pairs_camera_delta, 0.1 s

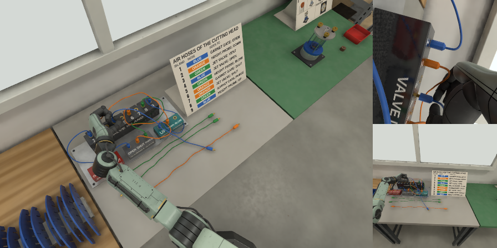R -299 -40 922, 35 -56 75, -88 -46 7, 0, tips 22 42 129, 24 68 131, 8 52 89, -14 49 79. Base. Camera 948, 7 -47 -88

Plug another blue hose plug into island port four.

position x=+0 y=+1 z=+1 thumb thumb_x=+1 thumb_y=+3 thumb_z=-2 index index_x=+1 index_y=-4 index_z=-2 middle middle_x=+0 middle_y=+1 middle_z=-1 ring ring_x=+0 ring_y=+0 ring_z=-1 | base forward=+0 left=+0 turn_left=+0.0
